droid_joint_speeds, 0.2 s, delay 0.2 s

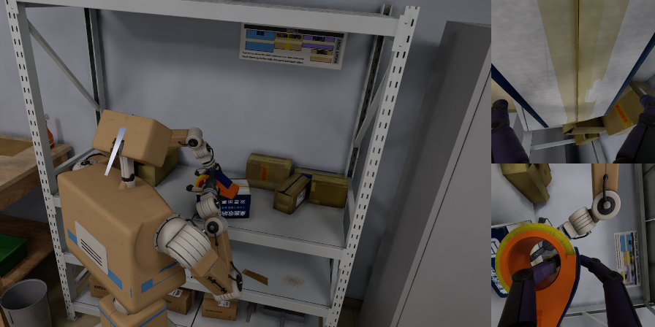R joints 30 5 -43 131 -10 -54 41, 423 52 297, 70 71 4, 9 -14 99, 20, tips 0 -23 145, 0 14 146. L joints 103 16 -98 64 -64 -1 6, 603 148 131, 44 -19 -88, 65 74 17, 126, tips 0 101 126, 0 -102 129. Torso joints 487. Base. Camera -480 -880 976, 69 58 -43, 66 -74 7

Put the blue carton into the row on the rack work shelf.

[0.00, 0.00, 0.00, 0.00, 0.00, 0.00, 0.00, 0.96, 0.000, 0.000, 0.000, 0.000, 0.000, 0.000, -0.12, -0.06, 0.03, -0.69, 0.03, 0.69, -0.33, 0.00, 0.000, 0.000, 0.000, 0.000, 0.000, 0.000, 0.000, 0.000, 0.000, 0.00]
